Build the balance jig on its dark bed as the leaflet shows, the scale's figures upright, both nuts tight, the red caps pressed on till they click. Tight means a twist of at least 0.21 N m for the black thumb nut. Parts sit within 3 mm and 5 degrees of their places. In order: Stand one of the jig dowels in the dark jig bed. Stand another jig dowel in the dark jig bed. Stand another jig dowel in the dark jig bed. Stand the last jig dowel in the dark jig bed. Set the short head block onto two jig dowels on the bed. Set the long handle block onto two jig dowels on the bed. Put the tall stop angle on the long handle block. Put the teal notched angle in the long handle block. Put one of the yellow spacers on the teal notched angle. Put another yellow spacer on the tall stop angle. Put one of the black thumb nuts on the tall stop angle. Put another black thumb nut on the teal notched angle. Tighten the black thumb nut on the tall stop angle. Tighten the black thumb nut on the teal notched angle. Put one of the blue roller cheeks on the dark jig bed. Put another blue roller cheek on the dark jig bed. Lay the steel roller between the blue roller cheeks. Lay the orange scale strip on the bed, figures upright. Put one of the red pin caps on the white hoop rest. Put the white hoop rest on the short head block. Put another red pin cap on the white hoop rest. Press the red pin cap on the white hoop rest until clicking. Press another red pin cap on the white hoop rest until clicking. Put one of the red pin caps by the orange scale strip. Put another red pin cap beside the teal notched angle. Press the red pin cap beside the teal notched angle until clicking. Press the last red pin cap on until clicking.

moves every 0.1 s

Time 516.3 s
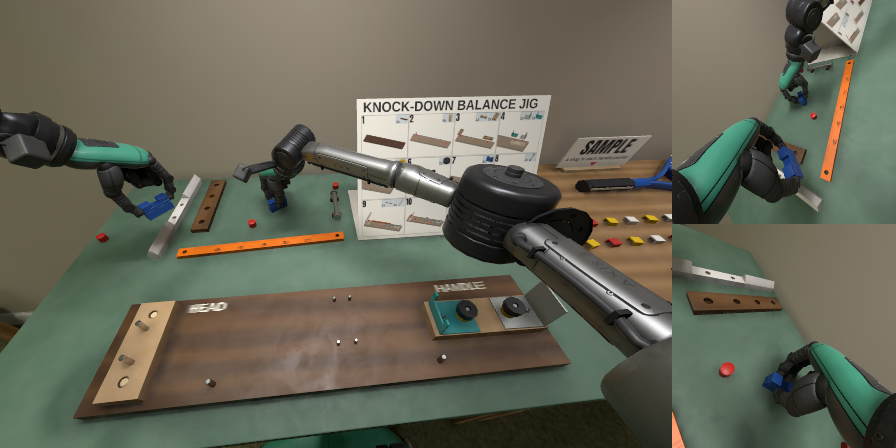C545 R461606369500600501437499577011t515535624i524560625m506561625r490540561l479539555e546551302 L414578335500600500443500418028t516483624i515425625m506455563r490457556l478458551e373532237 E495538

Rt502517494r500500497l500500498
hold
R500498500m500492497r500501497l500501498
R500492500
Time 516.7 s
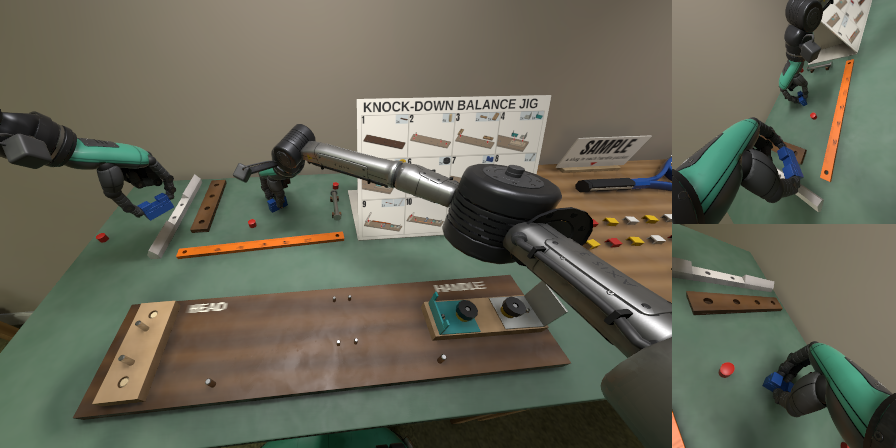C545 R461605369500600501437499577011t515535624i523560625m506561624r490540559l479540553e546551302 L414578335500600500443500418028t516483624i515425625m506455563r490457556l478458551e373532237 E495538

R500484499
R501475499r500501498l500501499
R503470497500502500500
R509470492500505500500
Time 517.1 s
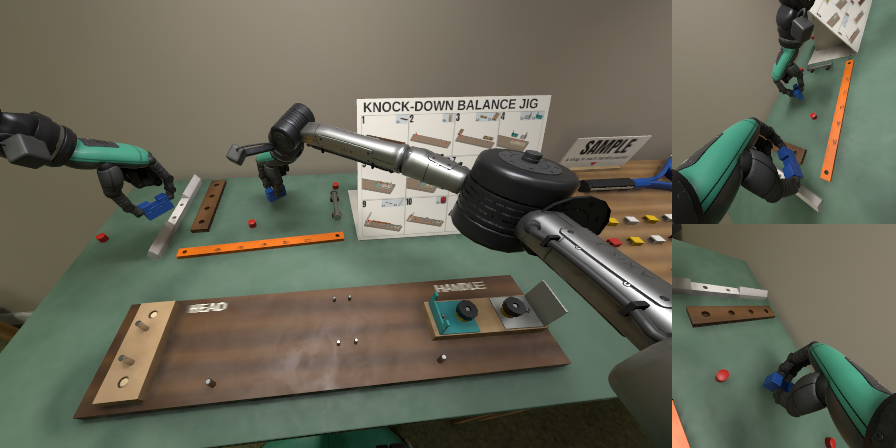C545 R462596368500600501437499578011t515535624i523560625m506561625r490541557l479541552e548547302 L414578335500600500443500418028t516483624i515425625m506455563r490457556l478458551e373532237 E495538

R515474487499508500500r499501499l500501499
R520478484499511500500
R520481483499511500500
R517486485499509500500
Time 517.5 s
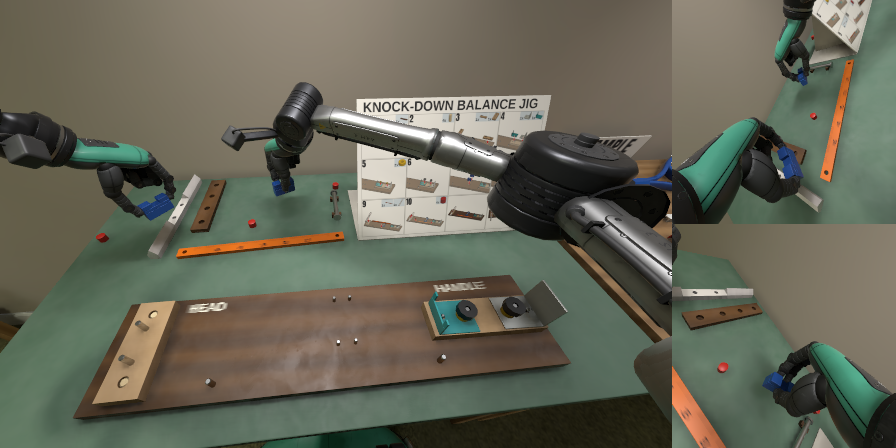C545 R470586362500600501450499587011t515535624i523560625m506561625r490542556l478542551e558542303 L414578335500600500443500418028t516483624i515425625m506455563r490457556l478458551e373532237 E495538

R511490490499506500500
R505495495500503500500
hold
hold
R501500500
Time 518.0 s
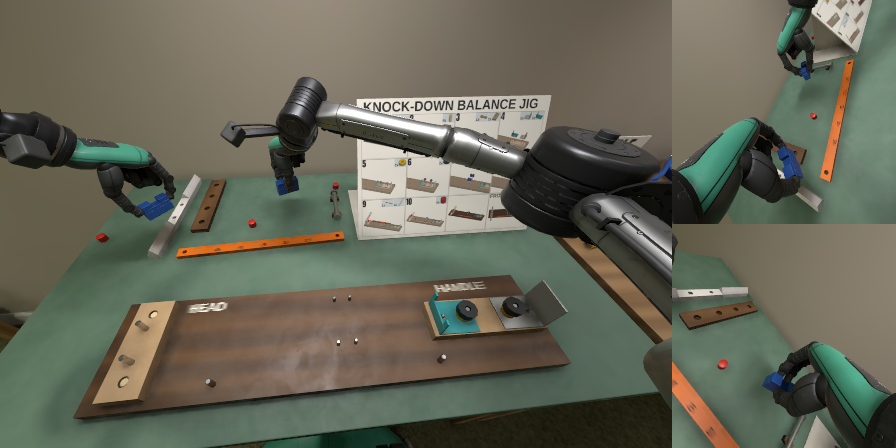C545 R472584360500600501454499589011t515535624i523560625m506561625r490542556l478542551e562541303 L414578335500600500443500418028t516483624i515425625m506455563r490457556l478458551e373532237 E495538

B499500500
Lt499487498 B492499500
B478497500
B463496500
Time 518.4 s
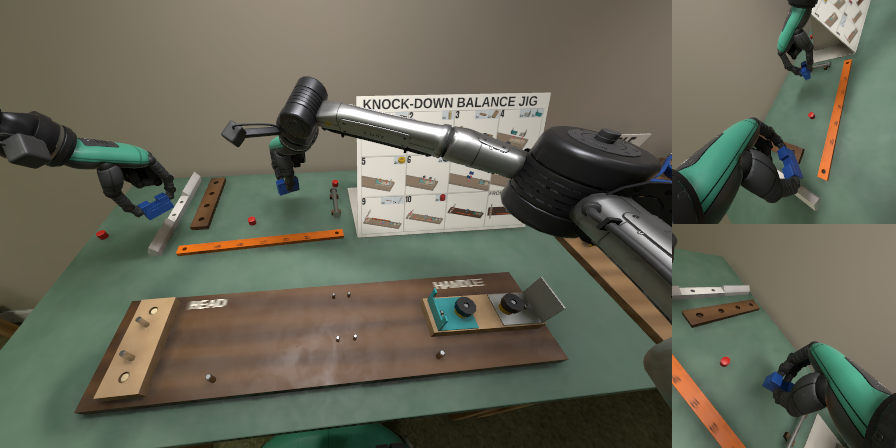C546 R472585359500600500454500589011t515535624i523560625m506561625r490542556l478542551e562540301 L414578335500600499443499418028t515483624i515425625m506455563r490457556l478458551e374532235 E495538

R501495493 B451495500
B444493500
B443493500
B447494500
